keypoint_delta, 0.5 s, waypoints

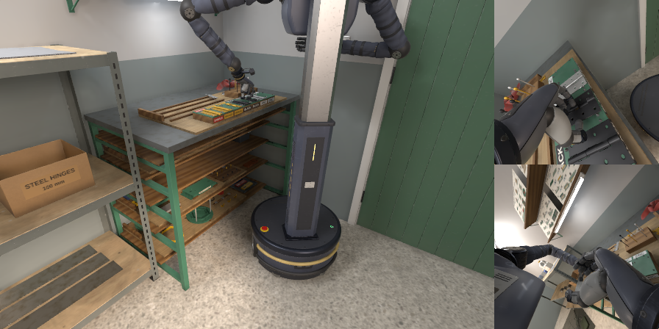R 292 93 1555, -61 -9 -79, -79 1 61, 45, tips 15 17 124, 21 77 125, 4 77 125, -12 78 122, -27 80 109. L 8 399 1551, -1 100 0, -60 -1 -80, 17, tips 17 -24 107, 17 -68 108, 6 -45 63, -10 -42 56, -22 -41 51. Base. Camera 1314, 1 46 89, 100 -1 0

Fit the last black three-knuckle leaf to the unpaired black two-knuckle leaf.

R501500500502499497495499503t500499500i500501500m500500500r500500500l500500500 L499504502511500508493500484t500493497i501507497m500500500r501501500l501501500 B500500500
